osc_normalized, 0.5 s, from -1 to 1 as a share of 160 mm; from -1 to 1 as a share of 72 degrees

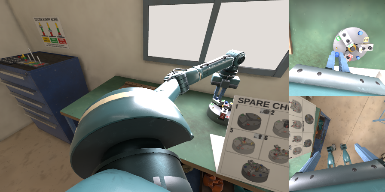R 475 -74 332, 0 0 -100, 0 -100 0, 110. L 532 528 135, 0 0 -100, 81 -58 0, 13. Base. Head 80 34. Camera 46 87 488, 15 82 -56, 98 -18 0

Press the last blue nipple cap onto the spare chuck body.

[0.000, 0.000, 0.000, 0.000, 0.000, 0.000, -1.00, -0.002, -0.012, -0.062, 0.000, 0.000, 0.000, 0.86, 0.008, -0.006, 0.001, 0.000, 0.000]
